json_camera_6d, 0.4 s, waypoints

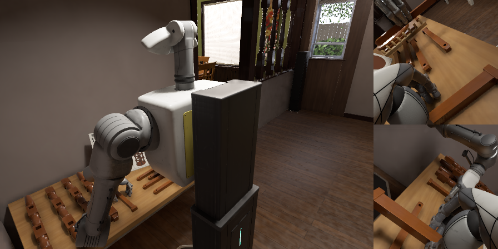R -113 222 1265, 5 92 39, -70 31 -64, 14, tips 16 33 134, 25 64 135, 7 63 135, -11 63 131. L -344 389 1163, 4 92 38, -73 28 -62, 55, tips 13 -15 134, 25 -86 136, 6 -86 135, -11 -87 131. Base. Camera 1411, -4 -92 -39
{"right": {"position": [-0.113, 0.222, 1.265], "rotation": [0.709, 0.244, -0.662, -0.704, 0.308, -0.640], "gripper": 0.014, "thumb": [0.016, 0.033, 0.134], "index": [0.025, 0.064, 0.135], "middle": [0.007, 0.063, 0.135], "ring": [-0.011, 0.063, 0.131]}, "left": {"position": [-0.344, 0.389, 1.163], "rotation": [0.679, 0.256, -0.688, -0.733, 0.284, -0.618], "gripper": 0.055, "thumb": [0.013, -0.015, 0.134], "index": [0.025, -0.086, 0.136], "middle": [0.006, -0.086, 0.135], "ring": [-0.011, -0.087, 0.131]}, "base": [0.000, 0.000, 0.000]}

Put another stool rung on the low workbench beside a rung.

{"right": {"position": [-0.113, 0.222, 1.265], "rotation": [0.709, 0.244, -0.662, -0.704, 0.308, -0.640], "gripper": 0.000, "thumb": [0.012, 0.062, 0.123], "index": [0.023, 0.047, 0.129], "middle": [0.006, 0.054, 0.131], "ring": [-0.011, 0.059, 0.130]}, "left": {"position": [-0.354, 0.331, 1.139], "rotation": [0.714, 0.243, -0.656, -0.699, 0.296, -0.651], "gripper": 0.055, "thumb": [0.013, -0.015, 0.134], "index": [0.025, -0.086, 0.136], "middle": [0.006, -0.086, 0.135], "ring": [-0.011, -0.087, 0.131]}, "base": [0.000, 0.000, 0.000]}
